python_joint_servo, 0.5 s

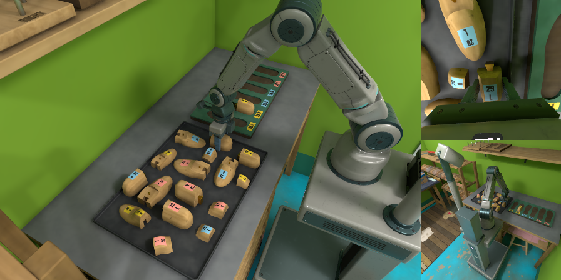R joints -17 39 -18 117 24 28 -18, 507 22 23, 0 0 -100, 0 -100 0, 50. Torso joints 515. Base. Camera 202 727 802, 31 -63 -71, -90 -44 0
arm.servo_j([-0.301, 0.674, -0.307, 2.040, 0.411, 0.485, -0.309])
arm.gripper.move(0.050)
torso.move(0.515)
base.move(0.000, 0.000, 0.000)

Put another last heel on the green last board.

arm.servo_j([-0.239, 0.522, -0.386, 2.033, 0.317, 0.641, -0.355])
arm.gripper.move(0.046)
